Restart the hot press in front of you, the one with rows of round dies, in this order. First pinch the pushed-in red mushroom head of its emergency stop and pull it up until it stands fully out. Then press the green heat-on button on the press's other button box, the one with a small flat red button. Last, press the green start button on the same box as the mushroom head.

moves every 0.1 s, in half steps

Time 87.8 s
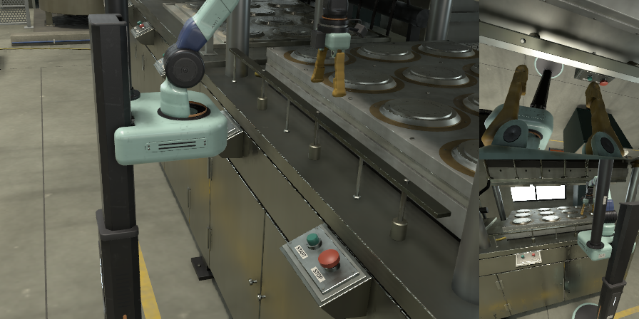C525 R553601568500600500531500405100e503540560

hold
R500504487502500499500
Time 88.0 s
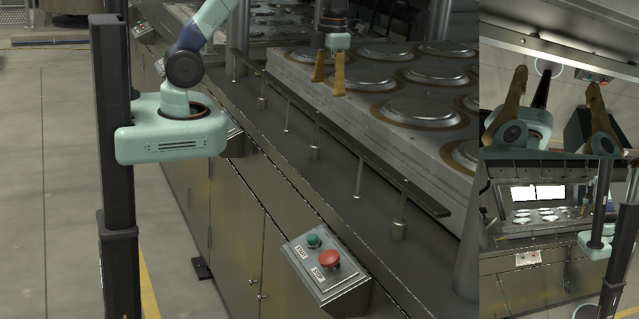C525 R553601568500600500531500405100e503540560

R496508467502500496495
R493512443502500490500
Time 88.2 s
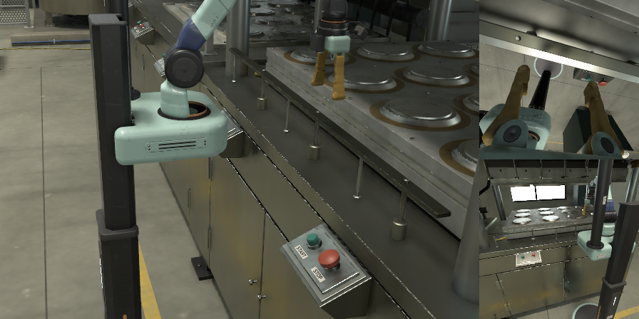C525 R553602564502600501531500405095e502539558

R495516423502500487492
R492520407504500486500
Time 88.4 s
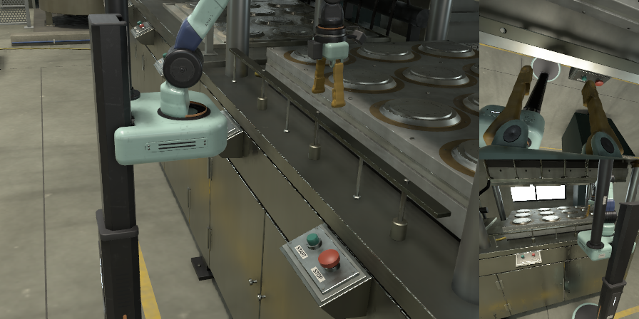C525 R552604558506600502531500405087e498537555

R492524397504500486490
R491526393503500485500
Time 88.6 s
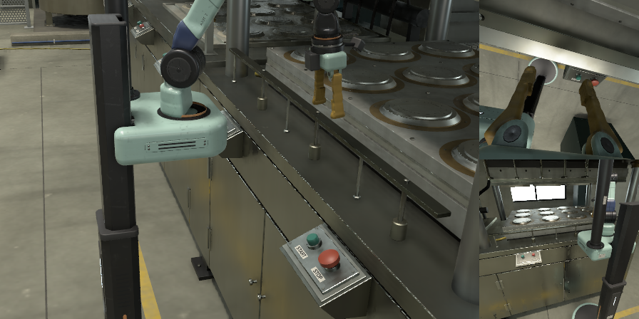C525 R551607545512599505531501405077e496536551

R489528391503500485493
R489528391503500485500
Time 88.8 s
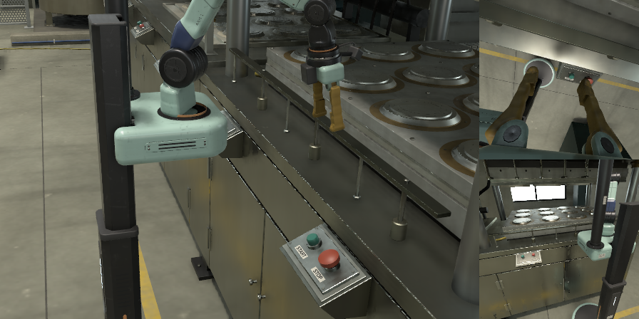C525 R550610534518598507532502405070e494535547

R491526390501500483496
R492526391501502483500
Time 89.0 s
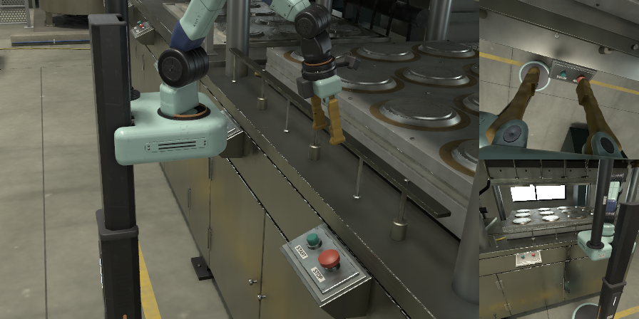C525 R549613522524597509532501405066e494536543

R491526393503502485500
R489526394503500485500
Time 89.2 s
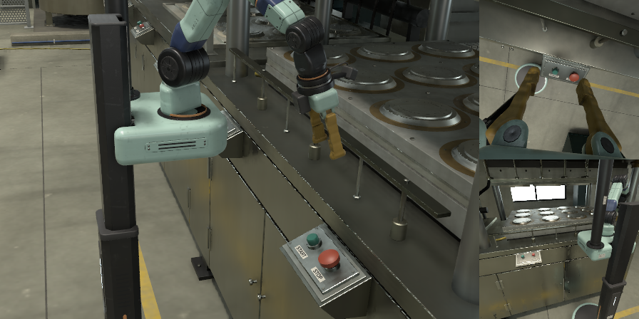C525 R548615511529595511531502405066e495538537

R490524396503500485500
R492520407501500486500
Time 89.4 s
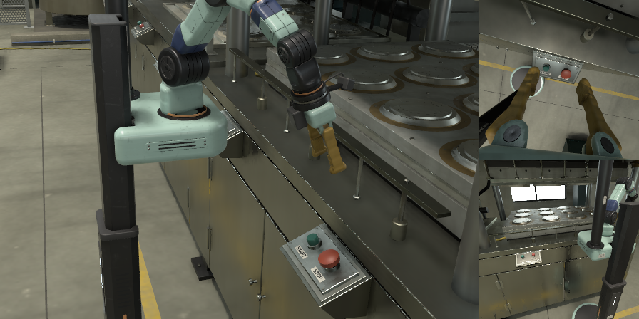C525 R547618501534593513532502405066e495541530

R495518423501500489500
R496514443501502492500
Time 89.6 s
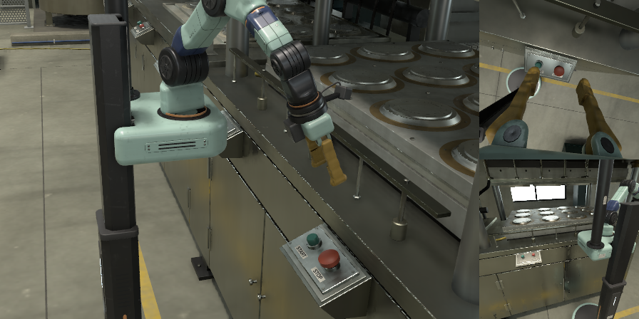C525 R547619493538591514532502405066e496545525

R498508460498502494500
R499504477497500497500
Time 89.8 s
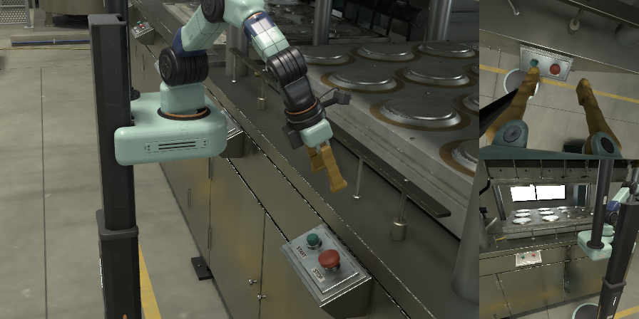C525 R546620490540591514531501405066e496547522

hold
hold
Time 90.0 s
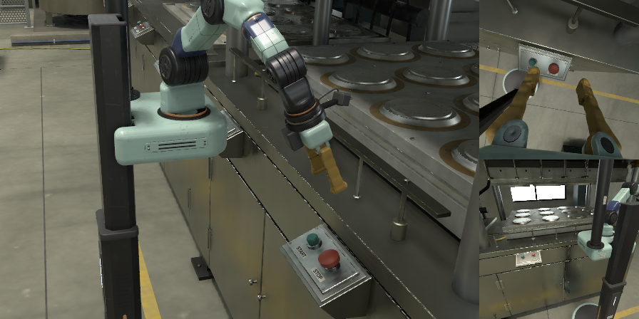C525 R546620489540591514531500405066e496548521

hold
R500504500
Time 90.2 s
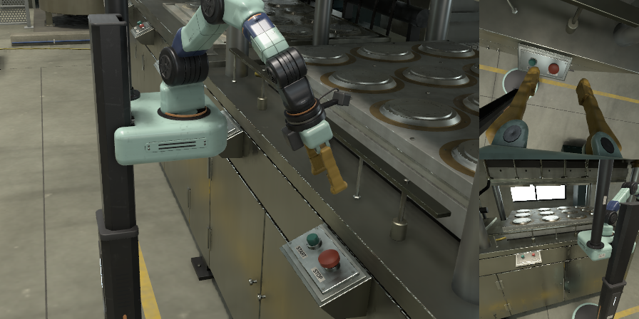C525 R546620489540591513531500405066e496548521

R500514500e500514500
R500530500e498530501
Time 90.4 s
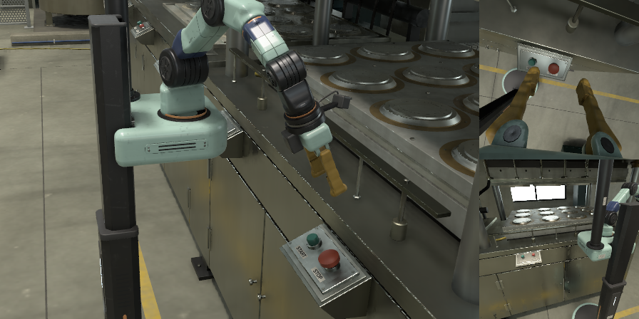C525 R546622489540591513531500405066e496549521

R500542500e498542501
R500552500e502546499
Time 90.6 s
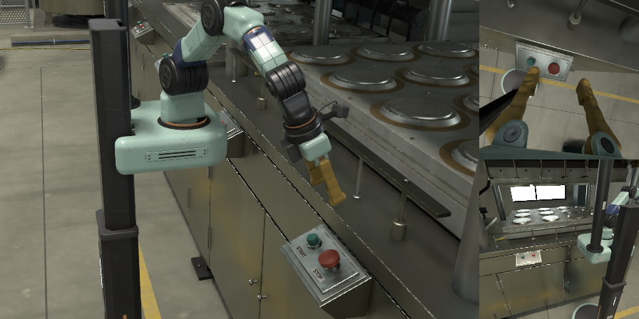C525 R546627489540591513531500405066e496553521

R500552500e502546499
R500548500e500544500
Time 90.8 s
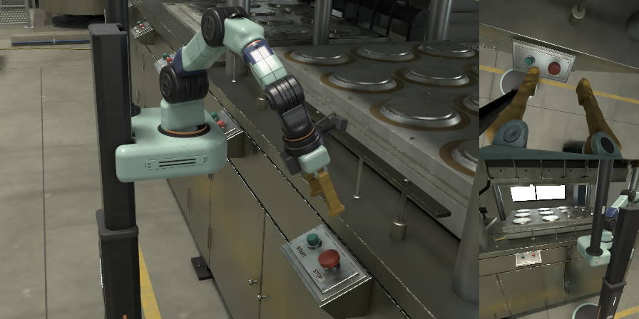C525 R546633489540591513531500405066e496558521

R500544500e500542500
R500540500e498540501
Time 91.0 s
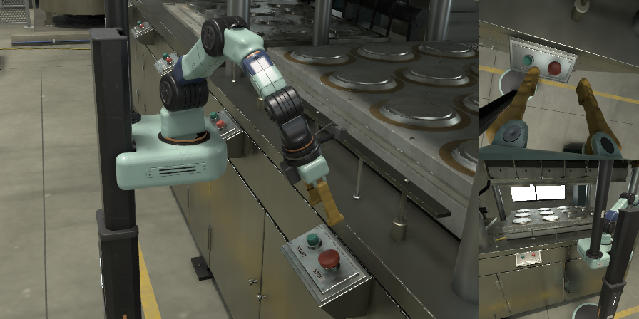C525 R546638489540591513531500405066e496563521

R500540500e498540501
R500540500e498540501
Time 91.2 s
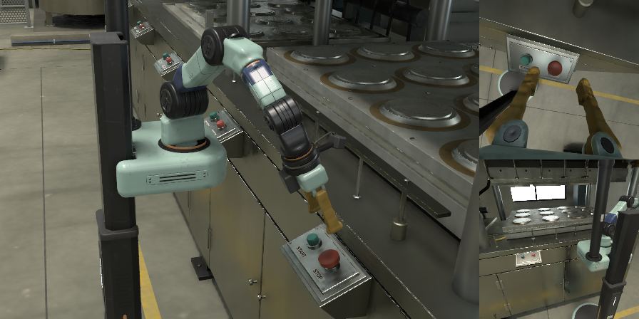C525 R546642489540591513531500405066e496567521

R500538500e498540501
R500540500e498540501
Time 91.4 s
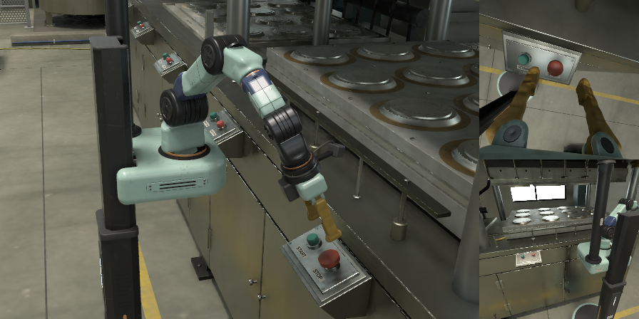C525 R546645489540591513531500405066e496571521

R500540500e500542500
R500538500e498540501
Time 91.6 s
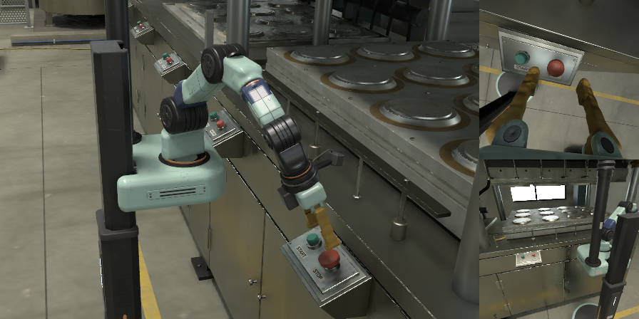C525 R546650489540591513531500405066e496576521

R500526500e497536503
R500512500
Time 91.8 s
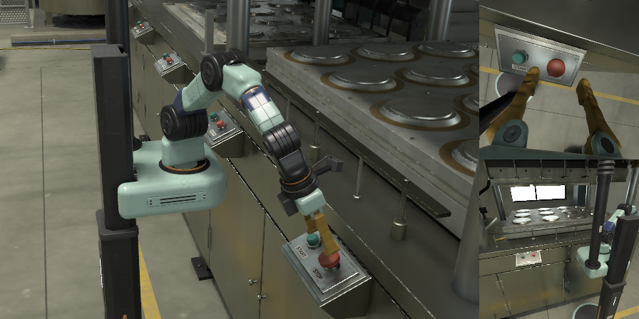C525 R546653489540591513531500405066e496580521

hold
hold
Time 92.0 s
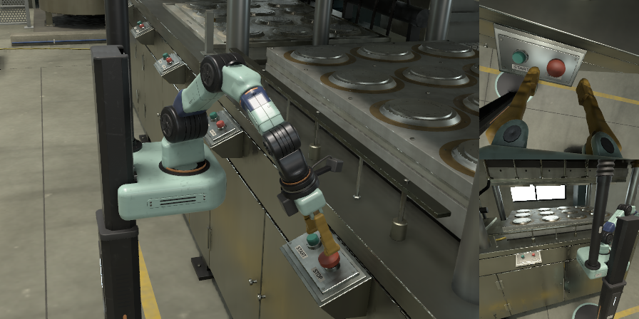C525 R546652489540591513531500405066e495580521

hold
hold
hold
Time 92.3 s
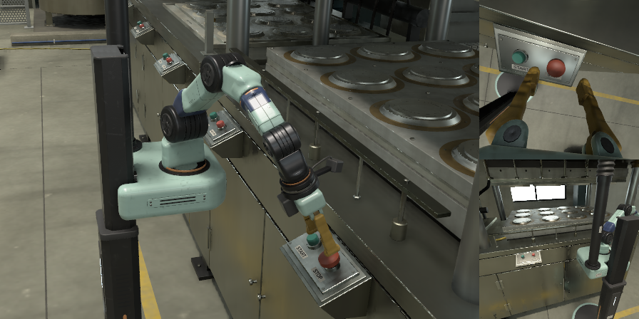C525 R546653489540591513531500405066e496580521

R505518506
R512536511
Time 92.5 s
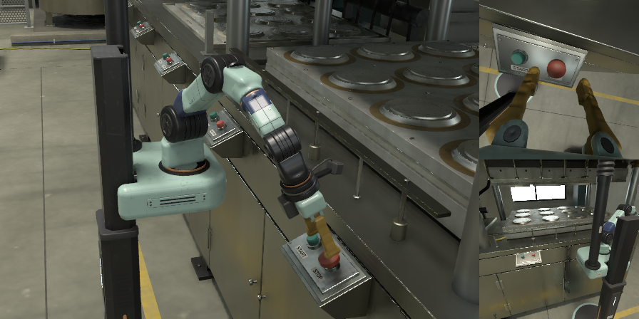C525 R547655490540591513531500405066e496581521

R519548513
R519550510
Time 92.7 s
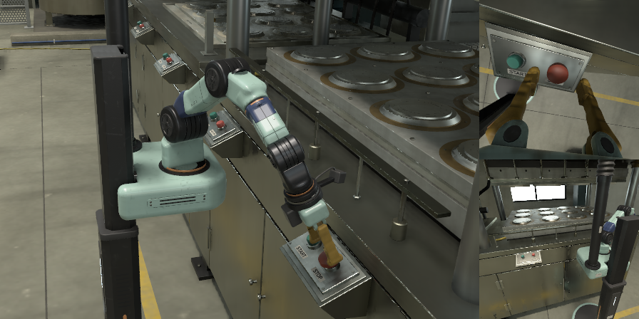C525 R549660491539591514531500405066e498582520

R516542510
R511530507499500498494
